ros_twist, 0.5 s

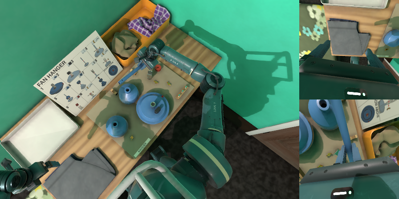R 589 -349 155, 27 29 -92, 95 6 30, 18. L 406 304 274, 0 0 -100, 0 -100 0, 110. Base. Camera 188 -74 1059, 23 -19 -95, -64 -77 0

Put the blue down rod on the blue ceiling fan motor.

right_twist: {linear: {x: -0.160, y: -0.032, z: 0.140}, angular: {x: 0.59, y: 0.20, z: 0.02}}
right_gripper: {position: 0.001}
left_twist: {linear: {x: 0.000, y: 0.000, z: 0.000}, angular: {x: 0.00, y: 0.00, z: 0.00}}
left_gripper: {position: 0.110}
cmd_vel: {linear: {x: 0.000, y: 0.000}, angular: {z: 0.000}}
